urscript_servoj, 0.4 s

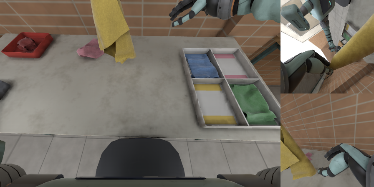R joints 87 82 -50 118 101 -46 97, 541 -109 292, 0 82 -57, 100 0 0, 35, tips 13 15 105, 18 63 106, 3 63 105. L joints 98 60 -29 76 163 -86 -91, 563 105 472, 60 -75 -26, 78 63 0, 0, tips 12 -34 106, 18 -44 106, 3 -36 104. Torso joints 157. Base. Head 0 49. Camera 193 0 449, 46 0 -89, 0 -100 0
servoj([1.5104, 1.4319, -0.8718, 2.0580, 1.7595, -0.8099, 1.6932]) # right
rq_move(143) # right
set_thumb([0.013, 0.015, 0.105]) # right
set_index([0.018, 0.063, 0.106]) # right
set_middle([0.003, 0.063, 0.105]) # right
servoj([1.7135, 1.0442, -0.5077, 1.3291, 2.8470, -1.5044, -1.5891]) # left
rq_move(255) # left
set_thumb([0.012, -0.034, 0.106]) # left
set_index([0.018, -0.044, 0.106]) # left
set_middle([0.003, -0.036, 0.104]) # left
set_torso([0.157])
set_base([0.000, 0.000, 0.0000])
set_head([0.0003, 0.8493])

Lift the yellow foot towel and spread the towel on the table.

servoj([1.5100, 1.4320, -0.8719, 2.0588, 1.7591, -0.8095, 1.6934]) # right
set_thumb([0.012, 0.015, 0.105]) # right
set_index([0.018, 0.064, 0.106]) # right
set_middle([0.003, 0.064, 0.105]) # right
servoj([1.7102, 0.9755, -0.4405, 1.2668, 2.8698, -1.6251, -1.5559]) # left
set_thumb([0.015, -0.059, 0.095]) # left
set_index([0.015, -0.025, 0.098]) # left
set_middle([0.004, -0.032, 0.102]) # left
set_base([0.000, 0.000, 0.0001])
